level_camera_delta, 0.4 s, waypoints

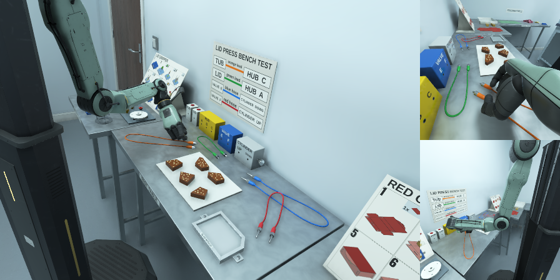R -64 602 1092, 52 86 5, 10 0 -100, 13, tips 23 34 129, 23 79 131, 8 53 90, -13 48 80. Base. Camera 641, 4 49 87, 100 -8 0

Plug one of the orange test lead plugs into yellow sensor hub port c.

R526527507500507501499t500500500i500500499m500500500r500501500 B500500500
